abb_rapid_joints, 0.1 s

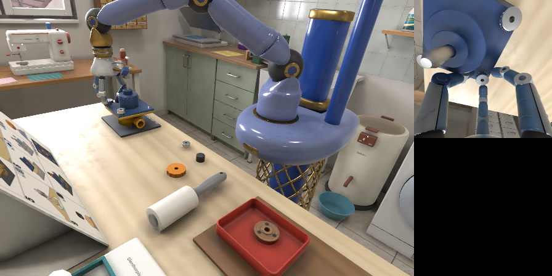R joints 34 50 -15 64 13 68 -39, 498 -397 85, 0 0 -100, 99 -17 0, 36, tips 0 -26 147, 22 13 146, -22 13 146. Torso joints 560. Base. Camera 801 448 410, -60 -64 -48, -75 65 6
MoveAbsJ [34.5,50.4,-15.0,63.5,12.7,67.6,-39.5], vmax, fine, tool0;
g_MoveTo 36.1;
Set_thumb [0.0,-26.1,146.7];
Set_index [22.4,13.1,146.3];
Set_middle [-22.2,13.4,146.3];
Set_torso [559.6];
Set_base [0.0,0.0,0.0];

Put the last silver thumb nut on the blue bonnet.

MoveAbsJ [34.5,50.3,-15.0,63.4,12.7,67.8,-39.4], vmax, fine, tool0;
g_MoveTo 35.6;
Set_thumb [0.0,-26.3,146.7];
Set_index [22.5,13.4,147.0];
Set_middle [-22.1,13.5,146.3];
